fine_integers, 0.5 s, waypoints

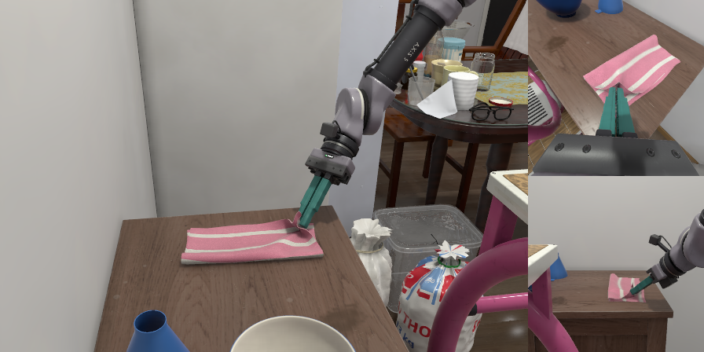R 507 412 828, -53 55 -65, 72 69 -1, 2. Camera -235 589 1304, 88 -13 -45, -14 -99 0
50667,41189,82820,-9081,-21242,-4134,195

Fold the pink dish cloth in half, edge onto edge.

50658,41092,82801,-9099,-21245,-4129,3495
